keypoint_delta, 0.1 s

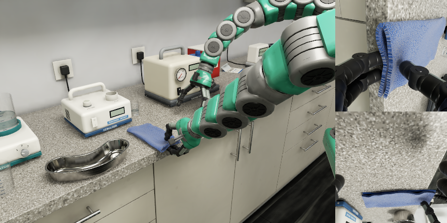R 79 415 964, -38 87 -32, 64 0 -77, 110, tips 0 -64 146, 12 63 147, -12 63 147. L -1 456 768, -49 65 59, -41 -76 50, 17, tips 0 18 146, 12 -15 147, -12 -17 147. Camera 473, -1 41 91, 100 2 0

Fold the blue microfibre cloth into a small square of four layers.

R500500500497500503503500496i500500500m500500500 L501501498505508496496492506t500494500i500506500m500505500
